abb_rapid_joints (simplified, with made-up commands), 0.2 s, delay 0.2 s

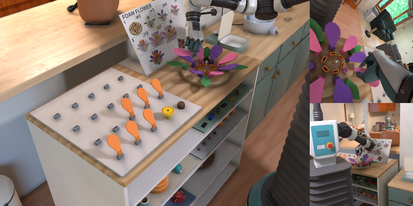R joints 23 54 76 87 -94 -93, 442 -486 119, 21 -4 -98, 12 99 -1, 3, tips 16 34 124, 16 60 125, 7 45 63, -10 43 56, -22 42 51. Torso joints 397. Base. Camera 1019 649 774, -26 -76 -59, -94 34 -2
MoveAbsJ [22.8,53.7,76.4,87.2,-93.7,-93.0], v10, fine, tool0;
g_MoveTo 3.2;
Set_thumb [16.4,34.4,124.0];
Set_index [15.5,60.3,125.3];
Set_middle [6.8,45.0,62.9];
Set_ring [-10.4,43.2,56.0];
Set_little [-22.0,41.8,50.8];
Set_torso [397.1];
Set_base [0.0,0.0,0.0];

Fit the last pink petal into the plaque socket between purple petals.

MoveAbsJ [22.9,49.7,70.9,83.4,-92.8,-98.5], v150, fine, tool0;
g_MoveTo 0.0;
Set_thumb [16.4,40.4,122.1];
Set_index [16.5,53.2,123.3];
Set_middle [6.7,45.1,62.9];
Set_ring [-10.7,42.7,55.5];
Set_little [-21.6,41.8,50.7];
Set_base [-0.1,-0.1,0.0];
